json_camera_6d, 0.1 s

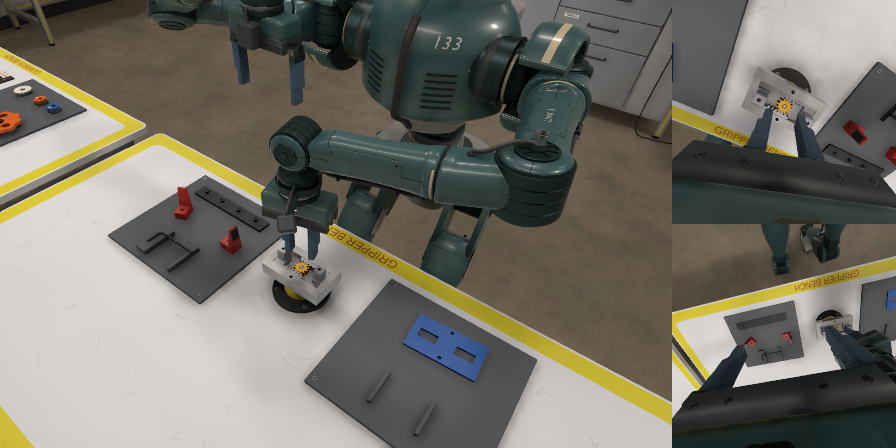R -113 -233 758, -3 73 68, 80 42 -42, 110. L -59 40 760, -3 73 68, -93 -27 25, 32. Base. Camera 1459, 3 -73 -68
{"right": {"position": [-0.113, -0.233, 0.758], "rotation": [0.594, -0.539, 0.598, 0.804, 0.421, -0.420], "gripper": 0.110}, "left": {"position": [-0.059, 0.040, 0.760], "rotation": [-0.362, 0.632, -0.686, -0.932, -0.265, 0.247], "gripper": 0.032}, "base": [0.000, 0.000, 0.000]}

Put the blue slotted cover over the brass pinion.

{"right": {"position": [-0.113, -0.233, 0.758], "rotation": [0.594, -0.538, 0.598, 0.804, 0.421, -0.420], "gripper": 0.110}, "left": {"position": [-0.056, 0.042, 0.759], "rotation": [-0.345, 0.636, -0.690, -0.938, -0.254, 0.235], "gripper": 0.072}, "base": [0.000, 0.000, 0.000]}
